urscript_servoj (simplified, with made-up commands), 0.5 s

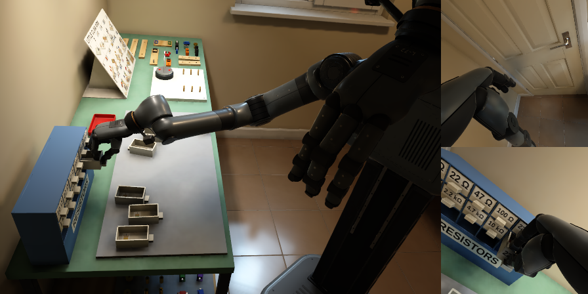R joints 11 43 3 85 11 -52 40, 626 -580 151, 26 -15 -95, 78 -54 30, 0, tips 17 39 122, 24 53 125, 6 53 124, -14 43 56. L joints 106 52 -58 90 80 -98 61, 603 59 581, 0 0 -100, -100 0 0, 96, tips 17 13 122, 29 -106 123, 6 -107 125, -18 -107 121. Torso joints 701. Camera 923 182 812, -57 -55 -61, -75 65 11
right: servoj([0.1885, 0.7442, 0.0605, 1.4781, 0.1836, -0.9156, 0.7066])
right: rq_move(255)
right: set_thumb([0.017, 0.039, 0.122])
right: set_index([0.024, 0.053, 0.125])
right: set_middle([0.006, 0.053, 0.124])
right: set_ring([-0.014, 0.043, 0.056])
left: servoj([1.8554, 0.9020, -1.0136, 1.5792, 1.4048, -1.7097, 1.0564])
left: rq_move(0)
left: set_thumb([0.017, 0.013, 0.122])
left: set_index([0.029, -0.106, 0.123])
left: set_middle([0.006, -0.107, 0.125])
left: set_ring([-0.018, -0.107, 0.121])
set_torso([0.701])

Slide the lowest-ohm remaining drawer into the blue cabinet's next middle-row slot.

right: servoj([0.1480, 0.5617, 0.0608, 1.4918, -0.5114, -0.8854, 1.1340])
right: rq_move(243)
right: set_thumb([0.017, 0.035, 0.123])
right: set_index([0.024, 0.057, 0.125])
right: set_middle([0.006, 0.057, 0.124])
right: set_ring([-0.013, 0.043, 0.057])
